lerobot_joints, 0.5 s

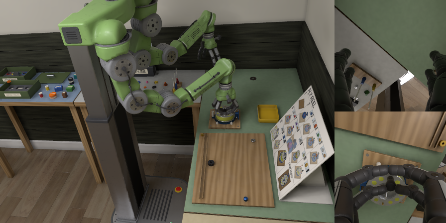R joints -39 8 40 62 124 142 -34, 450 98 94, 0 -1 -100, -95 -30 0, 0, tips 19 -8 130, 18 4 130, -18 14 131, -18 -14 130. L joints 49 -27 91 52 116 153 -159, 333 485 179, 0 0 -100, 70 -71 0, 126, tips 18 74 147, 18 -74 147, -18 -74 147, -18 74 147. Torso joints 743. Base. Camera 538 -1178 1041, -24 78 -58, 97 21 -12
{"right_j1.pos": -38.8, "right_j2.pos": 8.3, "right_j3.pos": 39.5, "right_j4.pos": 62.1, "right_j5.pos": 123.9, "right_j6.pos": 142.3, "right_j7.pos": -34.5, "right_grip.pos": 0, "right_thumb_x.pos": 18.6, "right_thumb_y.pos": -8.5, "right_thumb_z.pos": 130.1, "right_index_x.pos": 18.4, "right_index_y.pos": 4.3, "right_index_z.pos": 130.1, "right_middle_x.pos": -18.4, "right_middle_y.pos": 14.5, "right_middle_z.pos": 130.6, "right_ring_x.pos": -18.4, "right_ring_y.pos": -13.9, "right_ring_z.pos": 130.5, "left_j1.pos": 48.8, "left_j2.pos": -27.4, "left_j3.pos": 90.6, "left_j4.pos": 51.6, "left_j5.pos": 115.6, "left_j6.pos": 153.2, "left_j7.pos": -158.7, "left_grip.pos": 100, "left_thumb_x.pos": 18.4, "left_thumb_y.pos": 74.0, "left_thumb_z.pos": 146.6, "left_index_x.pos": 18.4, "left_index_y.pos": -74.1, "left_index_z.pos": 146.5, "left_middle_x.pos": -18.4, "left_middle_y.pos": -74.1, "left_middle_z.pos": 146.5, "left_ring_x.pos": -18.4, "left_ring_y.pos": 74.1, "left_ring_z.pos": 146.5, "t1.pos": 742.8, "forward.pos": 0.0, "left.pos": 0.0, "turn_left.pos": 0.0}

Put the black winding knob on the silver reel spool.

{"right_j1.pos": -39.9, "right_j2.pos": 8.7, "right_j3.pos": 39.5, "right_j4.pos": 62.0, "right_j5.pos": 123.9, "right_j6.pos": 142.8, "right_j7.pos": -33.6, "right_grip.pos": 0, "right_thumb_x.pos": 18.6, "right_thumb_y.pos": -7.1, "right_thumb_z.pos": 129.3, "right_index_x.pos": 18.4, "right_index_y.pos": 0.8, "right_index_z.pos": 128.4, "right_middle_x.pos": -18.4, "right_middle_y.pos": 10.3, "right_middle_z.pos": 128.9, "right_ring_x.pos": -18.4, "right_ring_y.pos": -10.9, "right_ring_z.pos": 129.2, "left_j1.pos": 48.8, "left_j2.pos": -27.4, "left_j3.pos": 90.6, "left_j4.pos": 51.6, "left_j5.pos": 115.6, "left_j6.pos": 153.2, "left_j7.pos": -158.7, "left_grip.pos": 100, "left_thumb_x.pos": 18.4, "left_thumb_y.pos": 74.0, "left_thumb_z.pos": 146.6, "left_index_x.pos": 18.4, "left_index_y.pos": -74.1, "left_index_z.pos": 146.5, "left_middle_x.pos": -18.4, "left_middle_y.pos": -74.1, "left_middle_z.pos": 146.5, "left_ring_x.pos": -18.4, "left_ring_y.pos": 74.1, "left_ring_z.pos": 146.5, "t1.pos": 742.8, "forward.pos": 0.2, "left.pos": 0.1, "turn_left.pos": 0.0}
